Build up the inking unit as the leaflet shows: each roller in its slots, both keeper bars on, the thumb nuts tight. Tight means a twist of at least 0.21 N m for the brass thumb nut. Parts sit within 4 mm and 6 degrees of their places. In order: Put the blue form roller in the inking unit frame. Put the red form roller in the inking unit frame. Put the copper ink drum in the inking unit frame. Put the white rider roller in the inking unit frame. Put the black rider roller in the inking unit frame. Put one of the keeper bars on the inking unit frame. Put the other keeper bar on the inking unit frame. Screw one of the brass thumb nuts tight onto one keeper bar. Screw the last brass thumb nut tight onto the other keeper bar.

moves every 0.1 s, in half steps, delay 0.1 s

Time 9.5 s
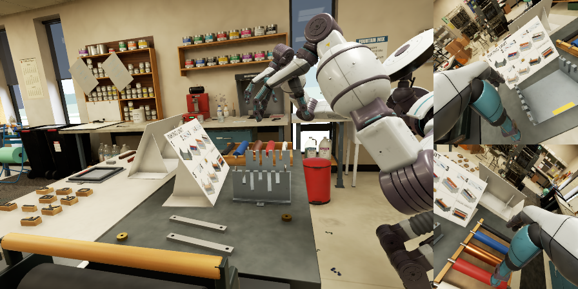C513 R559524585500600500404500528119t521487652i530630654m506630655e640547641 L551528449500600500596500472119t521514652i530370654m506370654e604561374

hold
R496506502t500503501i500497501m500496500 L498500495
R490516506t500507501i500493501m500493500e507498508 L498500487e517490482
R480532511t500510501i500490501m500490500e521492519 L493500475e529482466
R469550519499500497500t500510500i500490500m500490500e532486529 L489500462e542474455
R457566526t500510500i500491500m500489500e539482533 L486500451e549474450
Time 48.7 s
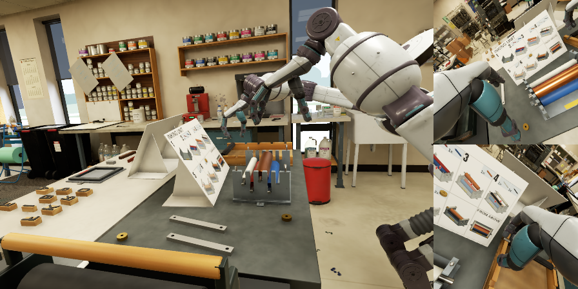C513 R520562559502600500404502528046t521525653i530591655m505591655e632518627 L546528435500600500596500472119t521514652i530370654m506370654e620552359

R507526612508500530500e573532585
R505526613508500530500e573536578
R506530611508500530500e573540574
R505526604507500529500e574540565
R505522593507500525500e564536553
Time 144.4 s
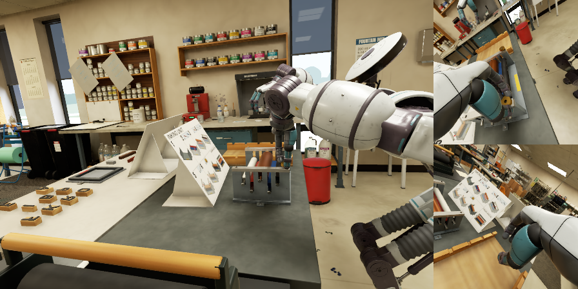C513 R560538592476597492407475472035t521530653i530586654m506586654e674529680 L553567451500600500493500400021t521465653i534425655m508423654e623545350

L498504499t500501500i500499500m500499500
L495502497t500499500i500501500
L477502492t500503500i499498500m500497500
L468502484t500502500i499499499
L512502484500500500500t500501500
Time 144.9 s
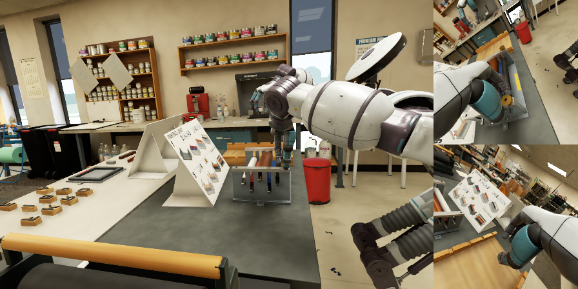C513 R560538591476597492407475472035t521530653i530586654m506586654e674529680 L552567450500600499493499400025t521465653i535419656m508421654e622545350

L563502490t500499500i498508498
L568500511i498510498
L531500531i500504499m500506499
L462500531i501500500m500505499
L414502518i501495501m500501500
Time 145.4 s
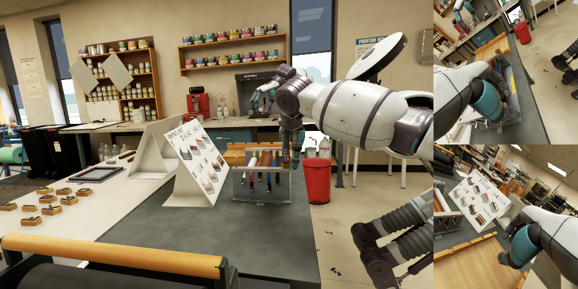C513 R560537591476597492407475472035t521530653i530586654m506586654e674529680 L560567451499600499493499400025t521466653i533423654m508418655e626545348

L427502486m501499500
L475502467t495492499
L545498466t499497500
L588498483m500499500e570508473
L572500511i499506499e541506484
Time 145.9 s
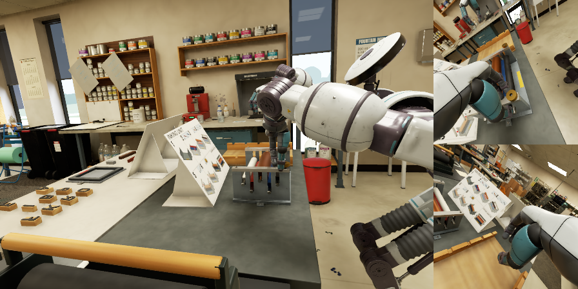C513 R559538592476597492407475472035t521530653i530586654m506586654e674529680 L553567448500600500493500400030t521465653i534414656m509417655e626546348

L523502532i499503499m500506498
L457502531
L415504516m500501500e432490526
L432502487t498499499i500499500e463492516
L478500467t495493498
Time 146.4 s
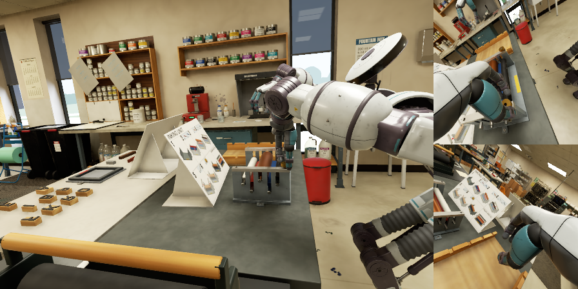C513 R560538591476597493407475472035t521530653i530586654m506586654e674529680 L551568453500600499493499400033t526472655i533419654m509419654e619545351

L544500467
L584496486t499500500e568512474
L573498514t500501500i500507499
L526500531
L459502532i500501500e449492517
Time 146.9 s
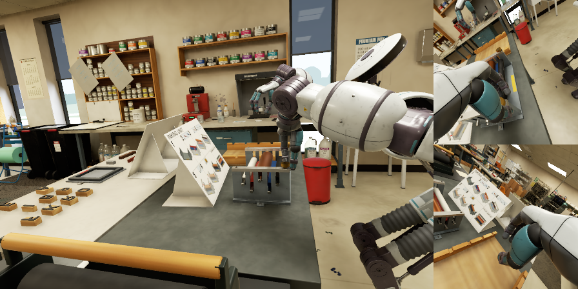C513 R560538591476597492407475472035t521530653i530586654m506586654e674530680 L559567449499600499493499400028t521465653i533418655m509416655e627546348

Re503496499 L417504517e433486524
L431502488t498498500i500499500
L475502467t495492499
L542500466t499497500
L585498484m500501499e569514472
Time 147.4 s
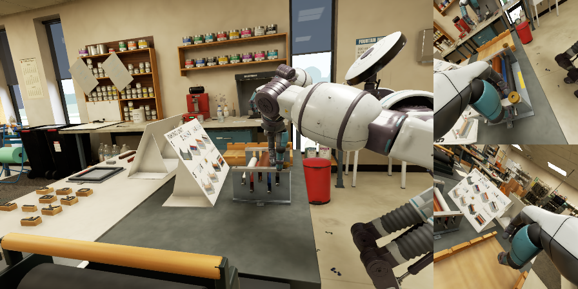C513 R559539592477597492407475472035t521530653i530586654m506586654e674529680 L548568450501600500493500400030t521466653i533416655m509415656e622545350

L573498509t501500500i500505499m500503499
L526500531
L456500533m500503499
L415504516e433486524
L432502487m500499500
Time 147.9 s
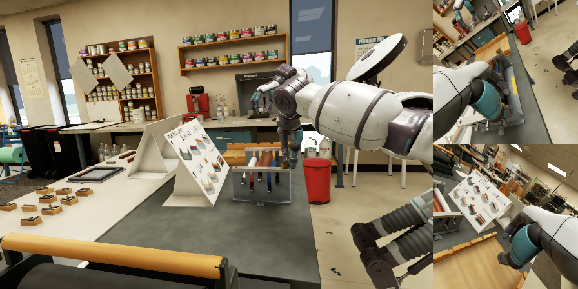C513 R560538591476597493407475472035t521530653i530586654m506586654e673530680 L556568453500600499493499400028t524467654i533419654m509418654e623546350

L478500467t494492498m500499500
L544500467t498497499e548510481
L582496485t500499500e565514475
Re500500500 L570498510m500503499
L525500533t501501501
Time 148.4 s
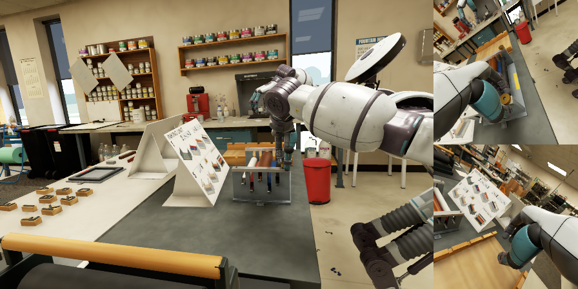C513 R560538592476597492407475472035t521530653i530586654m506586654e673530680 L555568449500600500493500400029t521465653i534417655m509414655e626546349

L458502534t500501500
L417504517m500501500
L429500487
L477500468t494491498
L544498467t499497499
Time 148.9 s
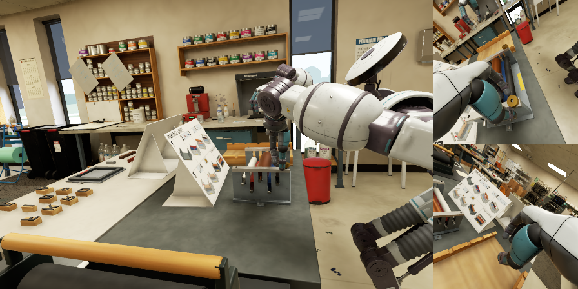C513 R559538591476597493407475472035t521530653i530586654m506586654e674529680 L548568452501600499493500400030t522469653i533419654m509419654e617545352

L585498484t500499500m500501500e569508475
Re500500500 L573500509
L526500531m500504499
L459500532
Re501502498 L417504517e432492526
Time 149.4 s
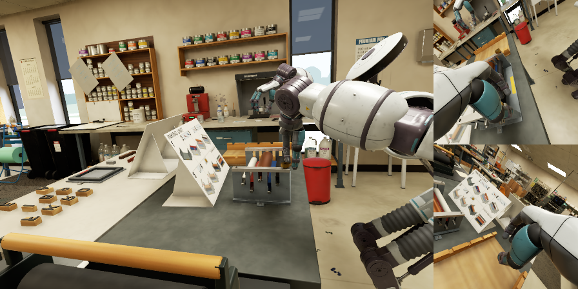C513 R560537591476597493407475472035t521530653i530586654m506586654e674529680 L559567451499600499493499400027t521466653i533419654m509418655e626545348

L429502487
L475500467t493495499i500496500m500497500
L544498467t498502500i500495500m500495500e550510480
L582494482t500504500e566514473
Re501494498 L547496502
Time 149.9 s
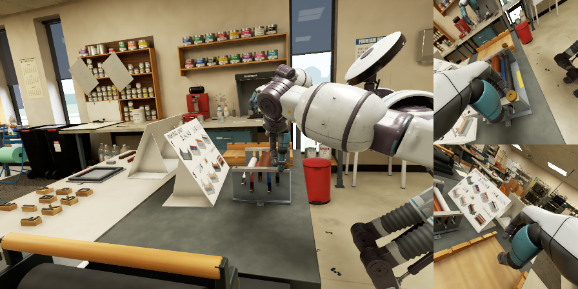C513 R559538592476597492407475472035t521530653i530586654m506586654e674530680 L550568449500600500493500400034t520468653i533413655m509414655e622545350

L488498516
L470502517
L483506509
hold
hold
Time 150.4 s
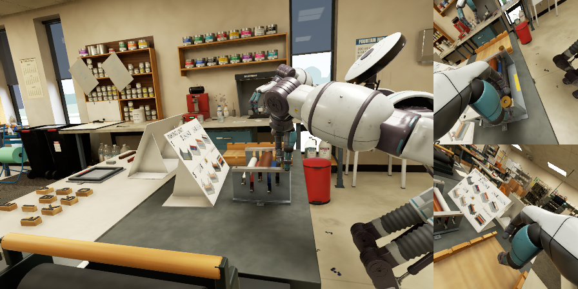C513 R559538592477597492407475472035t521530653i530586654m506586654e674529680 L553568451500600499493499400037t521471653i533413654m509413655e623545350

hold
hold
L475500491t500495500i500503500m500504500
L464498482i500504500m500505500
L510498483i500504500
